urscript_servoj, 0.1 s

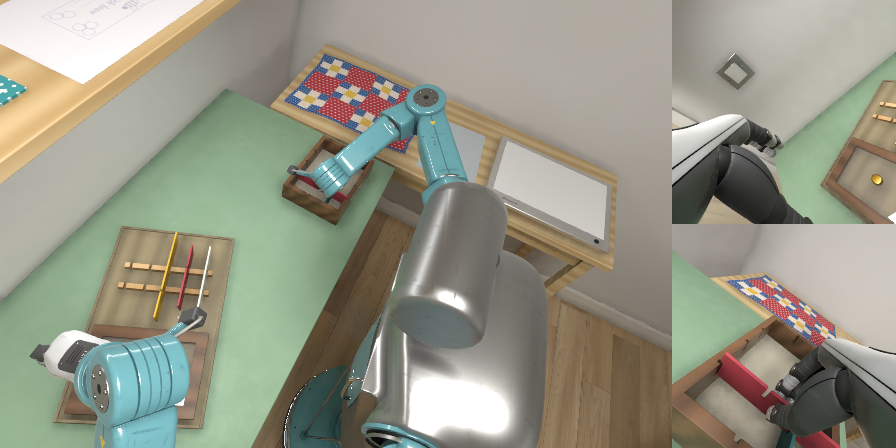R joints 118 69 -125 133 60 -109 161, 393 -412 878, 14 -9 -99, -9 -99 8, 0, tips 15 39 124, 20 54 125, 4 53 125. L joints 101 46 -41 109 71 -115 48, 504 260 1157, 0 0 -100, -100 0 0, 96, tips 15 12 123, 21 -106 124, 4 -106 125. Torso joints 230. Base. Camera 273 341 1779, 4 -58 -81, -92 -33 19
servoj([2.0626, 1.2039, -2.1793, 2.3246, 1.0448, -1.8981, 2.8170]) # right
rq_move(255) # right
set_thumb([0.015, 0.039, 0.124]) # right
set_index([0.020, 0.054, 0.125]) # right
set_middle([0.004, 0.053, 0.125]) # right
servoj([1.7619, 0.8083, -0.7228, 1.9025, 1.2372, -2.0109, 0.8299]) # left
rq_move(0) # left
set_thumb([0.015, 0.012, 0.123]) # left
set_index([0.021, -0.106, 0.124]) # left
set_middle([0.004, -0.106, 0.125]) # left
set_torso([0.230])
set_base([0.000, 0.000, 0.0000])

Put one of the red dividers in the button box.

servoj([2.0598, 1.1906, -2.1835, 2.3082, 1.0578, -1.8921, 2.8103]) # right
set_thumb([0.014, 0.048, 0.121]) # right
set_index([0.021, 0.049, 0.123]) # right
set_middle([0.004, 0.050, 0.123]) # right
servoj([1.7575, 0.8095, -0.7236, 1.9042, 1.2358, -2.0080, 0.8301]) # left
set_torso([0.231])
